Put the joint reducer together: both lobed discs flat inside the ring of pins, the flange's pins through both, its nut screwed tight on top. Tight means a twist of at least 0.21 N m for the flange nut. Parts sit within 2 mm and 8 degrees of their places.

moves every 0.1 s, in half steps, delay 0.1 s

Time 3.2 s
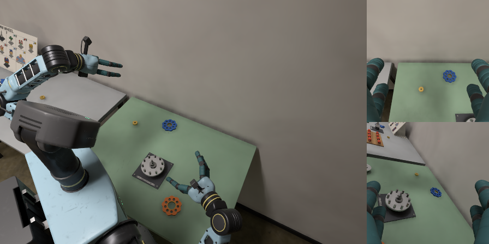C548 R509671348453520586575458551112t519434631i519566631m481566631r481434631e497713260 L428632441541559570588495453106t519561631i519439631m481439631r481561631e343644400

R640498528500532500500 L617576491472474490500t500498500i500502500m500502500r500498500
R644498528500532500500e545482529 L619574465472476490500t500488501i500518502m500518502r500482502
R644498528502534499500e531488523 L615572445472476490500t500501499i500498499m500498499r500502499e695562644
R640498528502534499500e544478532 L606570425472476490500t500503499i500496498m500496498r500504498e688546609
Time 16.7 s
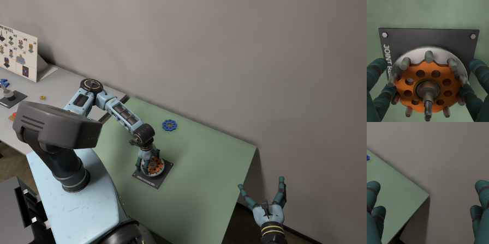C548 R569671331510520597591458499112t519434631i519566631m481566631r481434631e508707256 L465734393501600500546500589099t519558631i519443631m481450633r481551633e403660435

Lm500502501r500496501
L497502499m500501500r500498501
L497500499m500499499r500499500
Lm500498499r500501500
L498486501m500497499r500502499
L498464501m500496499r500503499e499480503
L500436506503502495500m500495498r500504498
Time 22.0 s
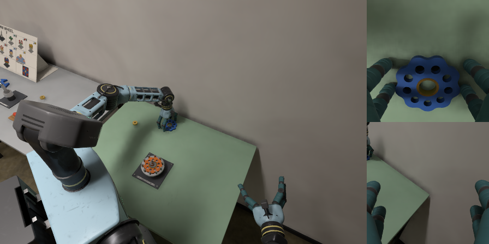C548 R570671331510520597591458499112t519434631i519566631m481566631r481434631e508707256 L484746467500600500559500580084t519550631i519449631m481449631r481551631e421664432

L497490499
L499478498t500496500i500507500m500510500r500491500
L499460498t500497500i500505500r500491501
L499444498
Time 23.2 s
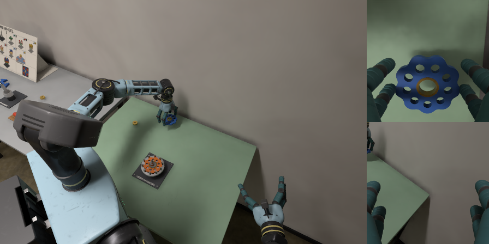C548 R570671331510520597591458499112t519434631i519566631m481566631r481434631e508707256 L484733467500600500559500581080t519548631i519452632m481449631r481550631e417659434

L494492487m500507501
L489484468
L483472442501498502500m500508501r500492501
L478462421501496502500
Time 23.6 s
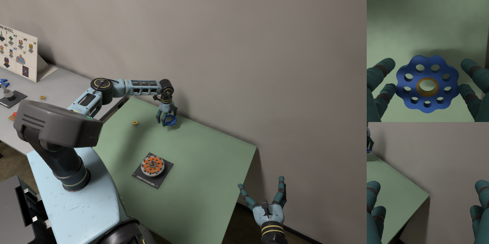C548 R570671331510520597591458499112t519434631i519566631m481566631r481434631e508707256 L483732465500600500559500581080t519548631i519452632m481449631r481550631e416658434

L477454404501494502500m500509501
L474450397501494502500r500491501
L473448393501494504500r500491500e461474504
L473450393m500510500r500490500e467476502
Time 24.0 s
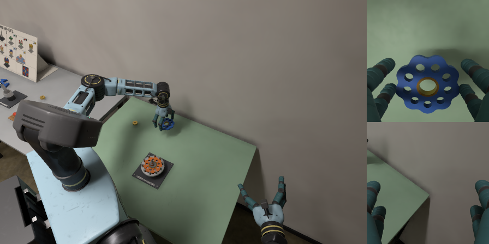C548 R569671331510520597591458499112t519434631i519566631m481566631r481434631e508707256 L480725450499600502556499583080t519548631i519452632m481450631r481550631e407655435

L473454393499494504500e477480501
L473460393499494504500m500511500r500490500e479486501
L471468394499494504500e487490500
L472476396499494504500m500511501r500489501
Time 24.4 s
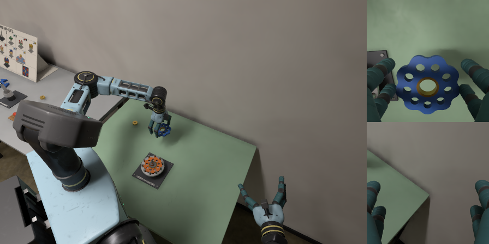C548 R570671331510520597591458499112t519434631i519566631m481566631r481434631e508707256 L476718434497600503554499584080t519548631i519452632m481450631r481550631e402651436

L474484397499494504500m500512501
L475492399r500488501
L475496399499496504500
L475500399501496504500m500512501r500487501
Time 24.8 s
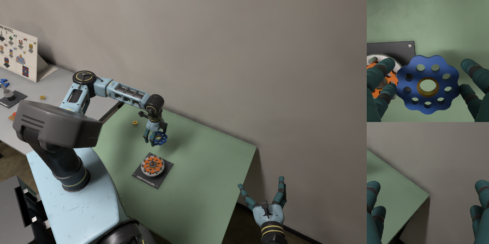C548 R570671331510520597591458499112t519434631i519566631m481566631r481434631e508707256 L472716418496600504551499586080t519548631i519452632m481450631r481550631e401651436

L473500399501494504500m500513501
L473502399r500486501
L476508407499496503500
L479518418499496503500m500514501e535506499
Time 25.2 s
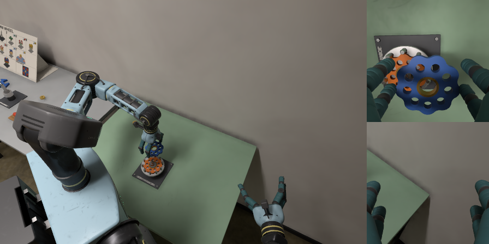C548 R570671331510520597591458499112t519434631i519566631m481566631r481434631e508707256 L468716402494600505549499587080t519548631i519452632m481450631r481550631e404651436

L484528440r500485501
L490538463m500515501
L494542483
L496544493m500516500r500485500
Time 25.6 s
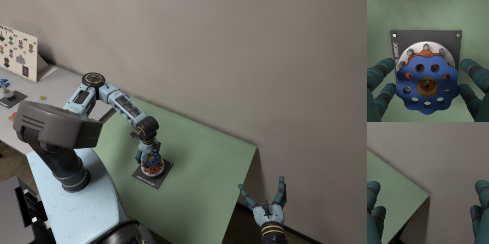C548 R570671331510520597591458499112t519434631i519566631m481566631r481434631e508707256 L466721393493600504548500588080t519548631i519452632m481450631r481550631e409653435

L497536499
L497522499500500500500r500484500
Lm500516500
Lm500517500r500483500
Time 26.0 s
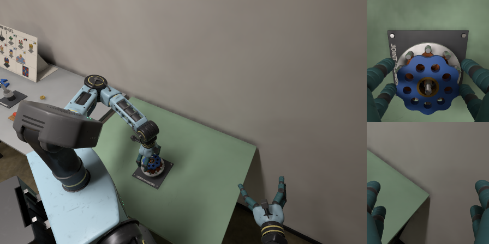C548 R570671331510520597591458499112t519434631i519566631m481566631r481434631e508707256 L465726392492600504548500588080t519548631i519452632m481450631r481550631e410656435

hold
hold
L500500500504498507500r500482500
L500502500508498512500m500518500
L502506499
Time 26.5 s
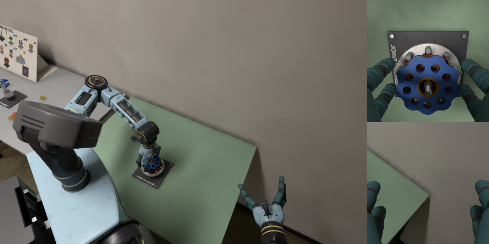C548 R569671331510520597591458499112t519434631i519566631m481566631r481434631e508707256 L465726393491599505547500588080t519548631i519452632m481450631r481550631e410656435

L499512498504500507500
L499516498m500519500r500481500
L497518499
L498518501
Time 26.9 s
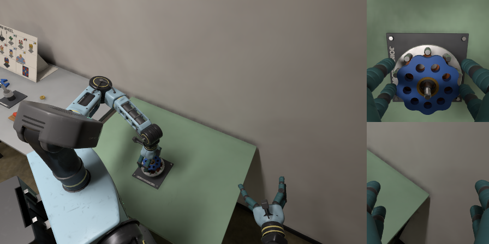C548 R570671331510520597591458499112t519434631i519566631m481566631r481434631e508707256 L466728393486599508547500588080t519548631i519452632m481450631r481550631e414657434

L498516501m500520500r500480500
hold
L497506499
Lr500479500
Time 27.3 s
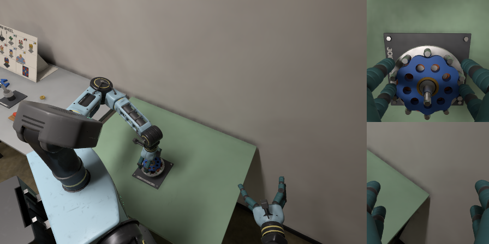C548 R570671331510520597591458499112t519434631i519566631m481566631r481434631e508707256 L466731393486599508547500588080t519548631i519452632m481450631r481550631e415658434

Lm500521500
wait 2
Lt500510500i500490500m500511503r500489503
Lm500509503r500491503
Lm500507503r500492503
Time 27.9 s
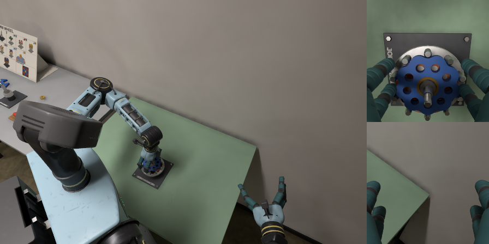C548 R570671331510520597591458499112t519434631i519566631m481566631r481434631e508707256 L465731393487599508547500588083t519550632i519451632m481450631r481550631e415658434

Li500496499m500506502r500493502
Lm500504501r500495501
Lm500503501r500496501
L498500501m500502501r500498501
Lm500500501r500499500
L498498501m500499500r500501500
Lm500498499
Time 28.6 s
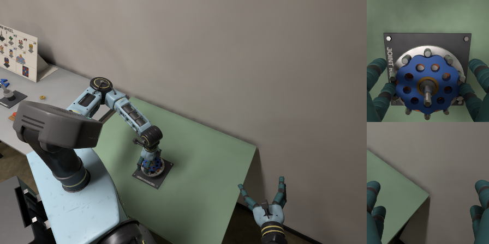C548 R570671331510520597591458499112t519434631i519566631m481566631r481434631e508707256 L466731393487599508547500588099t519558631i519442631m481448633r481551633e415658434

L497484499m500497498r500503499
L498462501501500497500m500496498r500505498
L499438504505498490500m500495498r500506498
L501424510510496478500m500496499
L506422523512492467500
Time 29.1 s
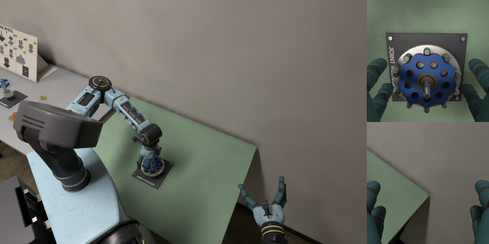C548 R570671331510520597591458499112t519434631i519566631m481566631r481434631e508707256 L466726393488599508547498588099t519558631i519442631m481445632r481555632e413656435

L513426540512486460500
L522434560511480458500e423470504
L530442577509476457500
L535448585506472460500
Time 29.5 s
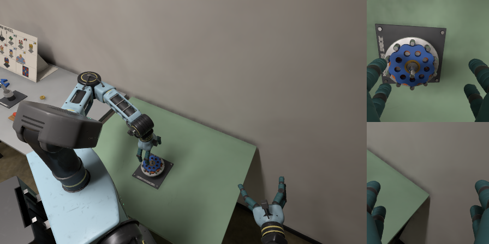C548 R569671331510520597591458499112t519434631i519566631m481566631r481434631e508707256 L468714398507599514539484591099t519558631i519442631m481442631r481558631e403651436

L538452589506472460500
L533456580505474465500
L526466565505478471500
L516476543504486480500
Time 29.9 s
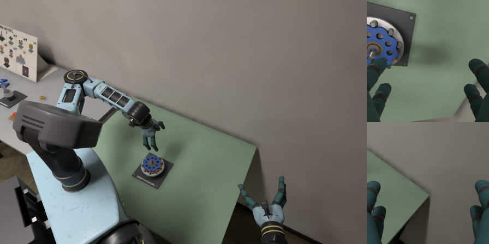C548 R570671331510520597591458499112t519434631i519566631m481566631r481434631e508707256 L474707412525595520521475595099t519558631i519442631m481442631r481558631e392649435

L508486525503492489500
hold
hold
hold
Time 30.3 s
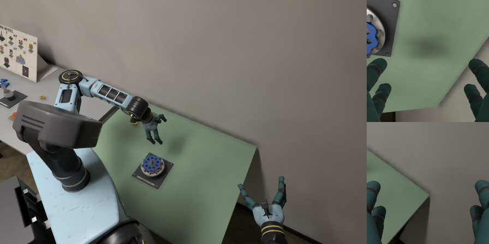C548 R570671331510520597591458499112t519434631i519566631m481566631r481434631e508707256 L477703418532592523513472595099t519558631i519442631m481442631r481558631e389649434

hold
B500500501
B496497509
B490492524
B484486540
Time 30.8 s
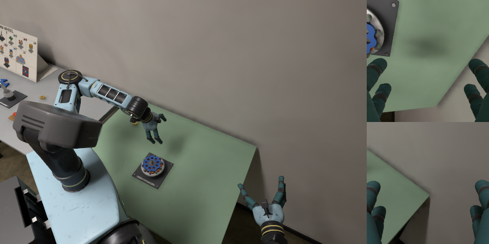C548 R569671332509520597591458500112t519434631i519566631m481566631r481434631e508707256 L476704418532592523511472595099t519558631i519442631m481442631r481558631e387649433

B479481554
B475477565
B472474571
L501500497 B472474571
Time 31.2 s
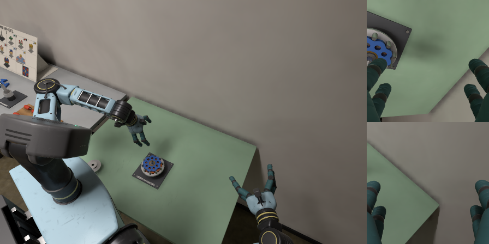C548 R562671342495520598590458513112t519434631i519566631m481566631r481434631e513707258 L457703413528592528497472596099t519558631i519442631m481442631r481558631e367649416

B474476566
B478480557
B483485545
B489490529
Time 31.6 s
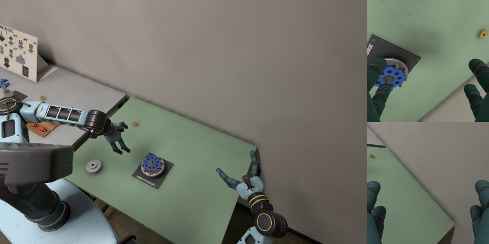C548 R551671353476520595586458530112t519434631i519566631m481566631r481434631e519707262 L435703403523592533479472594099t519558631i519442631m481442631r481558631e346649388

hold
hold
hold
hold
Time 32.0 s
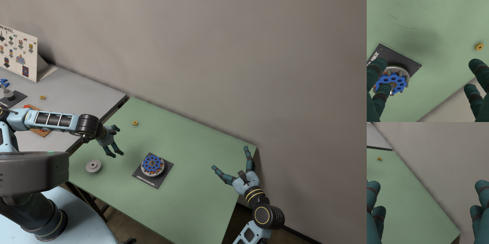C548 R548671356471520594584458535112t519434631i519566631m481566631r481434631e521707263 L430703400521592534474472592099t519558631i519442631m481442631r481558631e342649381

hold
hold
hold
hold
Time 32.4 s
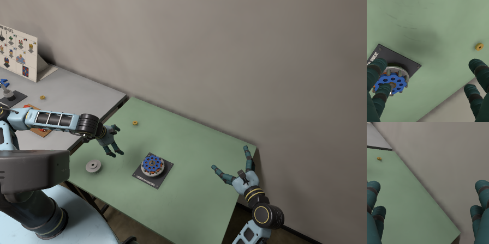C548 R548671356472520594584458535112t519434631i519566631m481566631r481434631e521707263 L429703400521592534474472592099t519558631i519442631m481442631r481558631e342649381

L496502499i500502500m500501500r500498500
L479514494497502503500t500489500i500511500m500511500r500489500
L458530489494504508500t500497500i500506501m500506501r500494501
L432550485490506514500t500498499i500504500m500504500r500496500
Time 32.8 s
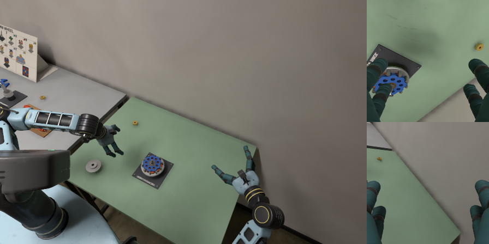C548 R548671356471520594584458535112t519434631i519566631m481566631r481434631e521707263 L429704400521592533475472593096t519556632i519444631m481444631r481555631e341649380

L412566481487508517500t500497500i500504500m500504500r500496500
L398574479479508520500t500496500
L396576478473506521500t500495500
L396574480467504521500t500499500m500501500r500499500
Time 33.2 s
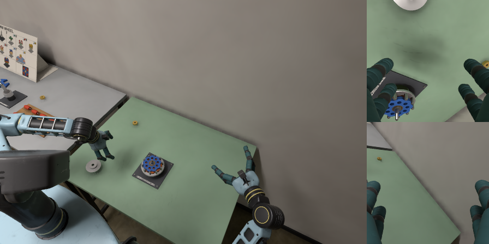C548 R548671356471520594584458535112t519434631i519566631m481566631r481434631e521707263 L417713397514595526480477595083t519550631i519451631m481451631r481549631e333651374

L403572480465502520500t500496500i500507500m500507500r500493500
L418570483468500517500t500501500i500501500m500500499r500499500
L436570485473500513500t500496500i500506500m500505500r500494500
L459566490482500508500t500499500i500498500m500498500r500502500
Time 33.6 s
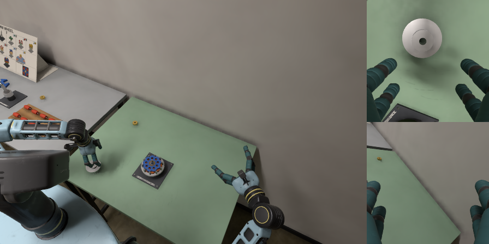C548 R548671356471520594584458535112t519434631i519566631m481566631r481434631e521707263 L401725394504600508484492598076t519547631i519455631m481455631r481545631e328652368

L475558494489500506500t500499500m500499500
L488538496
L495520497
L499506498
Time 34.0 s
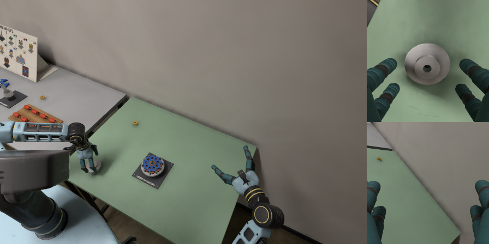C548 R548671356472520594584458535112t519434631i519566631m481566631r481434631e521707263 L395735393500600500484500599076t519546631i519454631m481454631r481546631e328653368

hold
hold
hold
L499512498
L501524497
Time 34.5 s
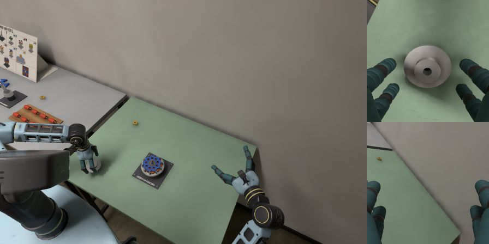C548 R548671356472520594584458535112t519434631i519566631m481566631r481434631e521707263 L395736393500600500484500599077t519547631i519454631m481453631r481547631e328654368

L499534498
L499534498
L499524498
hold
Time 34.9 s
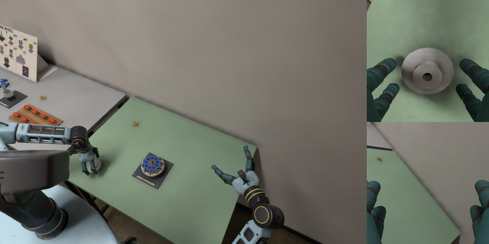C548 R548671356472520594584458535112t519434631i519566631m481566631r481434631e521707263 L395741393500600500484500599077t519547631i519454631m481453631r481547631e329655370

hold
Lt500495500i500506500m500506500r500495500
Lt500489500i500512500m500512500r500489500
Lt500489500m500512500r500489500
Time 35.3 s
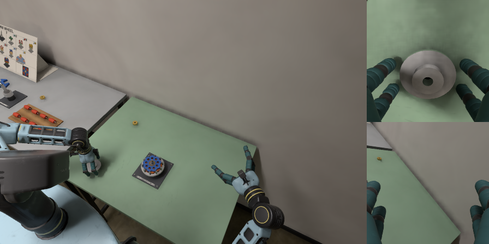C548 R548671356472520594584458535112t519434631i519566631m481566631r481434631e521707263 L395742393500600500484500599076t519546631i519454631m481454631r481546631e330655370

Lt500499500i500503500m500504500r500497500
Lt500496499i500509499m500509499r500491499
Lt500490499i500517498m500515498r500484498
Lt500487498i500521497m500520497r500479497
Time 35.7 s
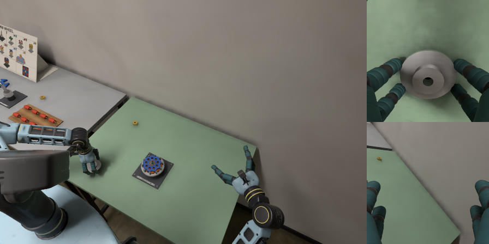C548 R548671356472520594584458535112t519434631i519566631m481566631r481434631e521707263 L395742393500600500484500599061t519539631i519461631m481463631r481539631e330655370

Lm500518497
hold
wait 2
L499490498
L499478498
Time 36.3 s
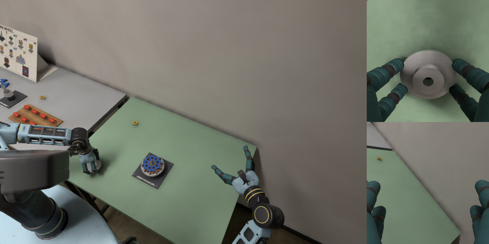C548 R548671356472520594584458535112t519434631i519566631m481566631r481434631e521707263 L395742393500600500484500599057t519536631i519464631m481465631r481536631e330655370

L499458498
L499444498
L499438498
L499442498
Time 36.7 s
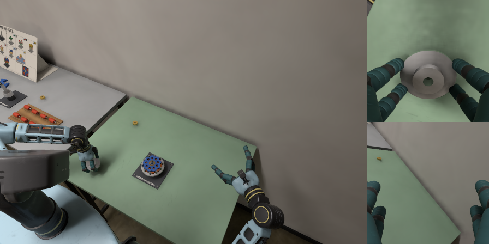C548 R548671356471520594584458535112t519434631i519566631m481566631r481434631e521707263 L395737393500600500484500599057t519536631i519464631m481465631r481536631e328654368

L501460497
hold
hold
L499496498
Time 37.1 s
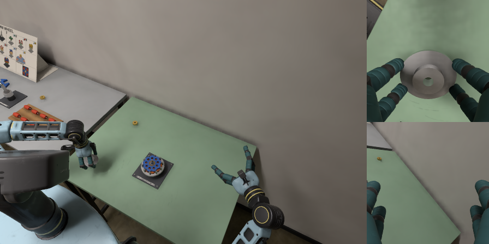C548 R548671356472520594584458535112t519434631i519566631m481566631r481434631e521707263 L395730393500600500484500599057t519536631i519464631m481465631r481536631e327653367

hold
hold
L520488498500496500500
L544478498500494500500
L573466497500492500500
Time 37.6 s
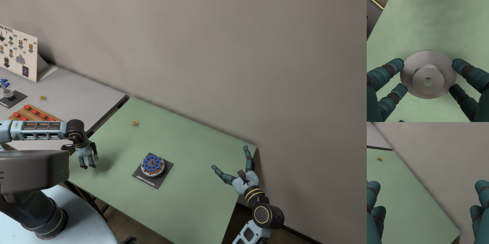C548 R548671356472520594584458535112t519434631i519566631m481566631r481434631e521707263 L397729393500600500483500599057t519536631i519464631m481465631r481536631e327653367

L592458497500490500500e562496566
L604452495499488498500
L606450495501488497500
L606450495500488500500
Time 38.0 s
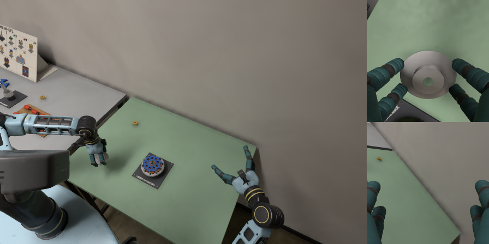C548 R548671356472520594584458534112t519434631i519566631m481566631r481434631e521707263 L411723393500600500478500597057t519536631i519464631m481465631r481536631e336653376

L608452494500488500500
L608460494500488500500
L608466494501486497500
L606476495501488497500
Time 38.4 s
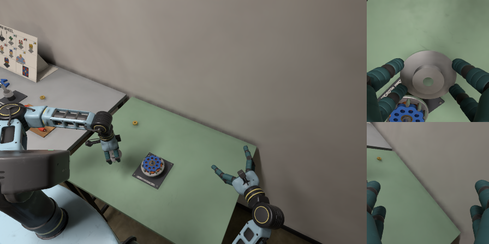C548 R548671356472520594584458534112t519434631i519566631m481566631r481434631e521707263 L428716392499600500471500596057t519536631i519464631m481465631r481536631e351651386

L604482495501488497500
L601490494499488498500e601494526
L601496494499488498500
L599500495501488497500
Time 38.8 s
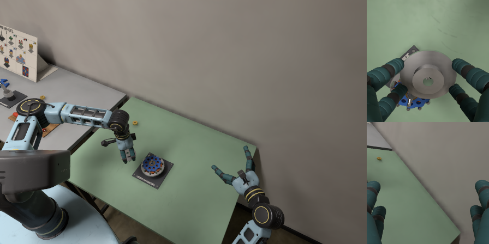C548 R548671356472520594584458534112t519434631i519566631m481566631r481434631e521707263 L445713391500600499464500593057t519536631i519464631m481465631r481536631e367651392

L599502495501488497500
L597504495501488497500
L592506497501488497500
L571518498
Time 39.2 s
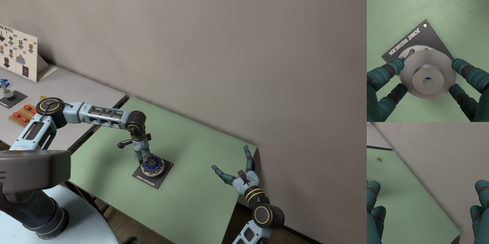C548 R548671356472520594584458534112t519434631i519566631m481566631r481434631e521707263 L461714391500600499458501591056t519536631i519464631m481465631r481536631e383651393

L547532497
L523542499
L508542499
L500530500
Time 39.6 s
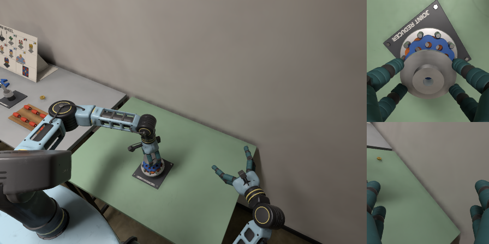C548 R549671356472520594584458535112t519434631i519566631m481566631r481434631e521707263 L469719390500600500456500590056t519536631i519464631m481465631r481536631e393653392

L497516499500498500500
hold
hold
hold
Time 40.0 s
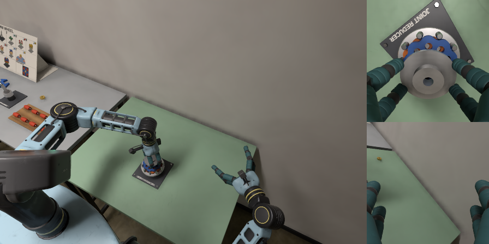C548 R549671356472520594584458535112t519434631i519566631m481566631r481434631e521707263 L469722390500600500455500589056t519536631i519464631m481465631r481536631e393655392

hold
hold
L496498501
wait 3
L497500499500502500500
L497502499
L497508499
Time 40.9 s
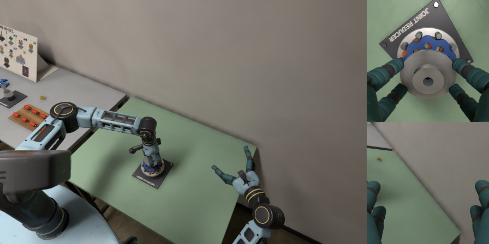C548 R549671356471520594584458535112t519434631i519566631m481566631r481434631e521707263 L469722391500600500455500589056t519536631i519464631m481465631r481536631e393655392

L497514499i501519497m501518497r501482497
L497520499
L497522499i501519497m501518497r501482497
L497524499i501519497m501518497r501482497
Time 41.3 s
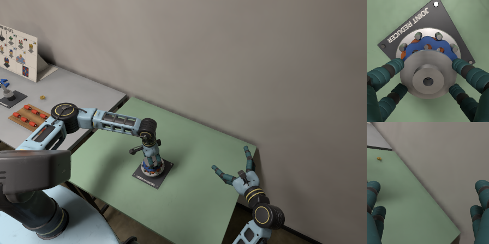C548 R549671356472520594584458535112t519434631i519566631m481566631r481434631e521707263 L469724391500600500456500590056t519536631i519464631m481465631r481536631e393656392

L497524499i501519497m501518497r501482497
L497522499i501519497m501518497r501482497
L497520499t499490499i501519497m501518497r501482497
L497514499i501519497m501518497r501482497
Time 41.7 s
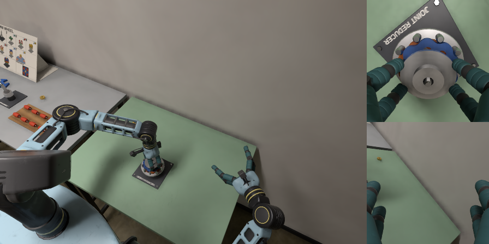C548 R549671356472520594584458535112t519434631i519566631m481566631r481434631e521707263 L469728391500600500456500590056t519536631i519464631m481465631r481536631e394658391

Li501519497m501518497r501482497
Li501519497m501518497r501482497
Li501519497m501518497r501482497
L497500499i501519497m501518497r501482497
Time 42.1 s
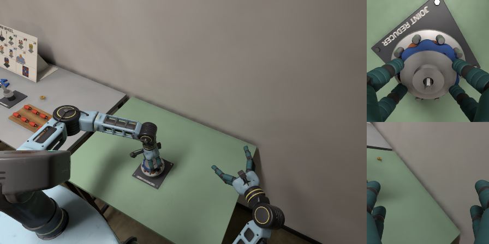C548 R548671356471520594584458535112t519434631i519566631m481566631r481434631e521707263 L469730391500600500456500590056t519536631i519464631m481465631r481536631e394659391

Li501519497m501518497r501482497
Lt500495500i501510499m501509499r501491499
Lt500501500i500499500m500501500r500499500
Lt500502500i500498500m500498500r500502500
Lt500504500i500496500m500496500r500504500
Lt500510500i500490500m500488500r500510500
L497500499t500511500i500489500m500487500r500511500
Li500493500m500490500
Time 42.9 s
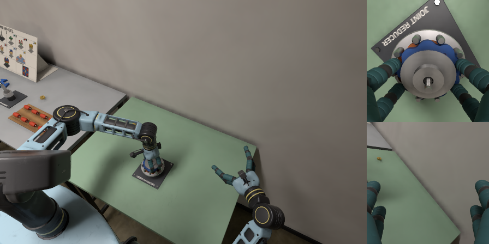C548 R549671356471520594584458535112t519434631i519566631m481566631r481434631e521707263 L469730391500600500456500590070t519543631i519457631m481458631r481542631e394659391

Lt500502500m500497500r500503500
hold
L497498499t500498500
L497496499
hold
L498486501501500497500
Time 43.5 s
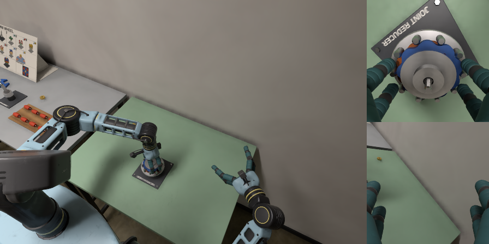C548 R549671356471520594584458535112t519434631i519566631m481566631r481434631e521707263 L469730391500600500456500590079t519547631i519452631m481452631r481548631e394659391

L498468501
L494450502506500492500
L491440503512498485500
L484438509520496477500
